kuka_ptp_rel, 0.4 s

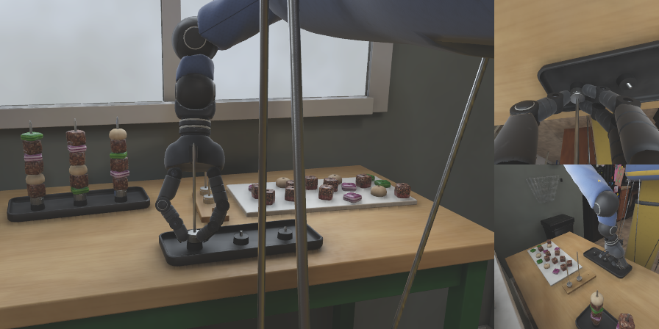R joints 76 11 -116 82 -59 12 -88, 629 73 40, -35 13 -93, -36 -93 1, 16, tips 0 -21 176, 15 19 178, -15 16 176. Torso joints 944. Camera -245 346 414, 89 -38 -26, -39 -92 2

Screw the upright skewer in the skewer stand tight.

PTP_REL {A1 -8.07, A2 11.58, A3 10.23, A4 11.50, A5 8.21, A6 -18.36, A7 39.49}
GRIP(1.0)
SET_torso({t1 1.7})
